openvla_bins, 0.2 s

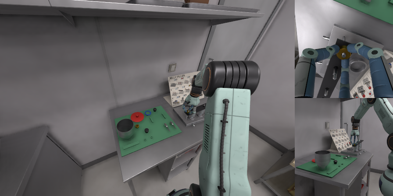R 317 101 755, 0 80 60, -20 -59 78, 22, tips 0 -19 145, 17 6 145, -16 13 146. Base. Camera 665, 0 -80 -60

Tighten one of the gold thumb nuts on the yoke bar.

128 127 128 128 171 160 13 128 128 128 128 129 128 128 127 128 128 128 128
